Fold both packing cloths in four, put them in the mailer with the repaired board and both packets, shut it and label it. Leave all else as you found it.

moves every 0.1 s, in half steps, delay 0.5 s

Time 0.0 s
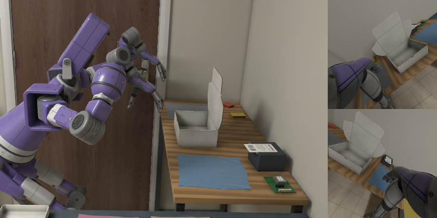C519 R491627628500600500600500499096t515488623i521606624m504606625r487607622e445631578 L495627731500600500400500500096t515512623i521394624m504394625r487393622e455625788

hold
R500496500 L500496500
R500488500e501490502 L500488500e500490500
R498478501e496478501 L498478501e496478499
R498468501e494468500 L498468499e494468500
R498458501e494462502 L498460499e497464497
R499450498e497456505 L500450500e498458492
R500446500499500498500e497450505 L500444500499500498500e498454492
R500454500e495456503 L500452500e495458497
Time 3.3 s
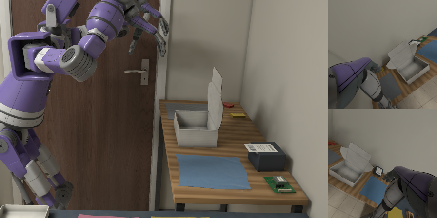C519 R491572628501600500600499499096t515488623i521606624m504606625r487607622e437576581 L495572731501600500400501500096t515512623i521394624m504394625r487393622e449575783

hold
R502498506504500499500
R503500512510500499500
R506502521516502500500
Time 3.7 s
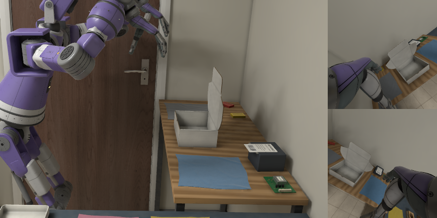C519 R491573628500600500600500499096t515488623i521606624m504606625r487607622e435574581 L496572731500600500400500500096t515512623i521394624m504394625r487393622e448573783

R508502529522502498500e497508497
R508500537531502498500e495508495
R506498546541502499500e494514493 Le503504497
R506494554550504501500e496518493
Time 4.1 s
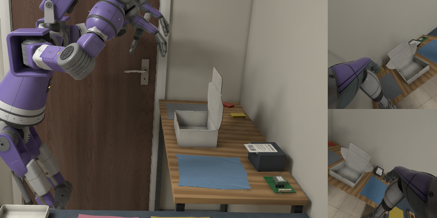C519 R491572629501600502600500499096t515488623i521606624m504606625r487607622e436574581 L495572731500600500400500500096t515512623i521394624m504394625r487393622e448573783

R505488559557506506500e497520495
R504478563565506510500e494520493
R500468564572508514500e490522492
R498464563580510522500e490530492
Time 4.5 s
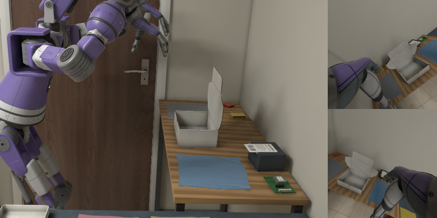C519 R493573636501598521600499498096t515488623i521606624m504606625r487607622e435576581 L495572731500600500400500500096t515512623i521394624m504394625r487393622e448573783

R494462566590508536500e493534496
R494484572598504565500e503550503
R498504573599498592500e510558514
R509520566598496615500e512570522
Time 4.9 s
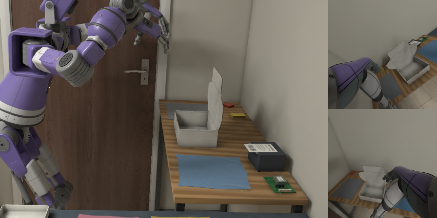C519 R494569651498580560600506495096t515488623i521606624m504606625r487607622e435579579 L495572731500600500400500500096t515512623i521394624m504394625r487393622e449574782

R523524550598498629500e509576525
R539532531594498639500e502580524
R547528514593496641500e496574524
R544520503591494642500e489566521
